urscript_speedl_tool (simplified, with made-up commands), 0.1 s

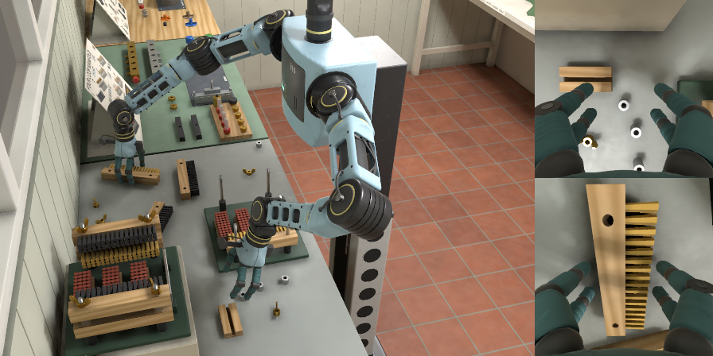R -453 1094 1535, 0 100 0, 19 0 98, 77, tips 19 -47 131, 19 47 131, -19 46 131, -19 -47 131. L -85 1047 1004, -37 93 -9, -23 0 97, 72, tips 19 44 132, 19 -44 131, -19 -44 131, -19 44 131. Base. Camera 1115, -1 59 81, 100 1 0

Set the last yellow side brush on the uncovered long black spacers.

right: speedl(in_tool([0.000, 0.000, 0.000, 0.00, 0.00, 0.00]), a=5)
right: rq_move(124)
right: set_thumb([0.000, 0.070, 0.000])
right: set_index([0.000, -0.060, 0.000])
right: set_middle([0.000, -0.060, 0.000])
right: set_ring([0.000, 0.060, 0.000])
left: speedl(in_tool([0.000, 0.000, 0.000, 0.00, 0.00, 0.00]), a=5)
left: rq_move(90)
left: set_thumb([0.000, 0.000, 0.000])
left: set_index([0.000, 0.000, 0.000])
left: set_middle([0.000, 0.000, 0.000])
left: set_ring([0.000, 0.000, 0.000])
set_base([0.000, 0.000, 0.00])
